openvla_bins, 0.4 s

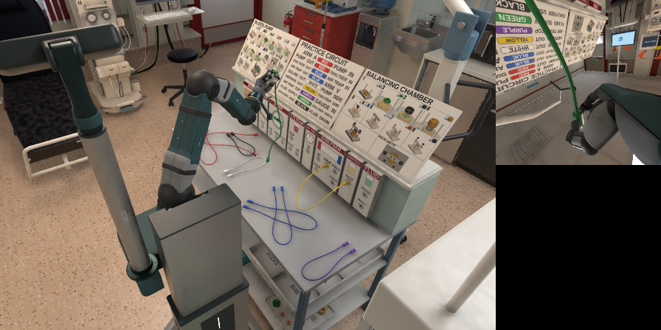R 123 -387 1340, 73 -64 -25, -26 -59 76, 5, tips 18 32 107, 18 59 108, 7 45 62. Base. Camera 1978, 0 -77 -64

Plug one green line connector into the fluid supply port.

128 128 128 128 128 128 0 128 128 128 128 128 128 128 128 128 128 128 128
